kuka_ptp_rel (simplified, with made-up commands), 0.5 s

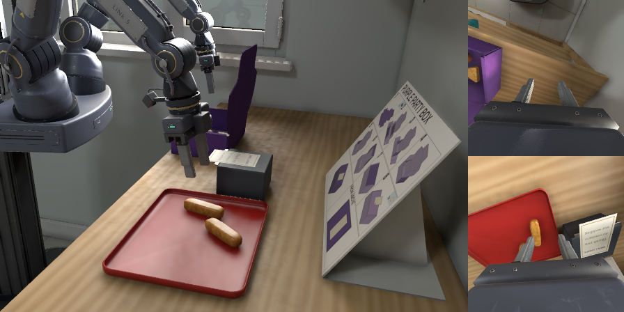R joints 26 29 -4 95 -17 36 8, 478 -439 95, 21 -1 -98, 45 89 8, 49. L joints -7 33 -9 104 -25 36 17, 498 218 110, 17 -1 -98, 1 100 0, 50. Torso joints 561. Base. Camera 509 -1215 437, 5 92 -38, 100 -4 5

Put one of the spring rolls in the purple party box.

R: PTP_REL {A1 4.82, A2 2.63, A3 1.14, A4 -4.41, A5 2.48, A6 1.38, A7 -5.02}
